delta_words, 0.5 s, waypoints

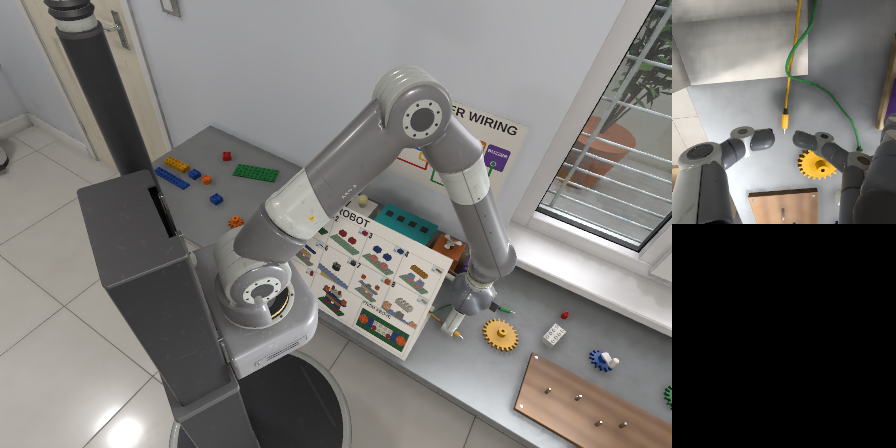R 359 925 534, 1 100 0, 66 -1 75, 21, tips 0 -24 158, 30 125 157, 0 21 160, -30 124 157. Base. Camera 992, 3 73 68, 100 -5 0

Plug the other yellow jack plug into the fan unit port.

R right 4 down 60 away 4 tipaway 6 cw 4 tipright 5 close 1t500500500i500500500m500501500r500500500 B500500500
